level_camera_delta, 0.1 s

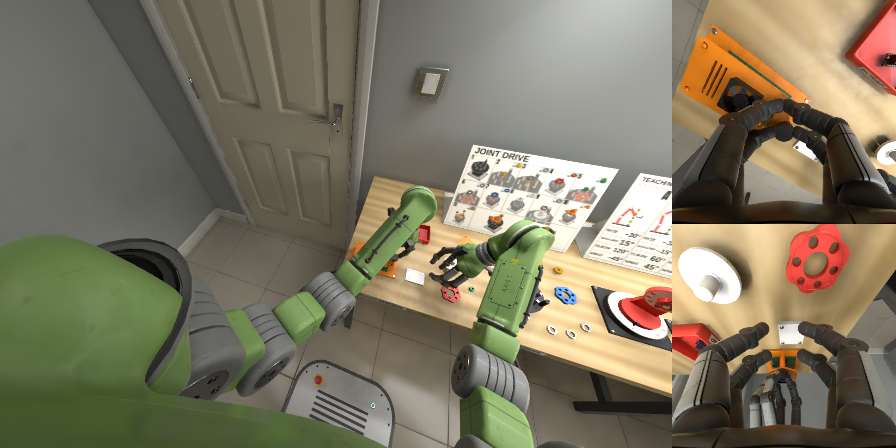R 319 644 320, -43 89 15, -33 0 -95, 31, tips 19 -24 147, 18 24 146, -18 23 146, -18 -23 147. L 188 643 388, -3 100 8, 96 1 28, 0, tips 18 4 145, 18 -5 145, -18 -16 145, -18 17 145. Base. Camera 705, 0 79 62, 100 0 0

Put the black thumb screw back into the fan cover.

R500500500500500500499i500500500m500500500r500500500 L500497501500500500501t500474482i500538471m500540474r500459475 B500500500
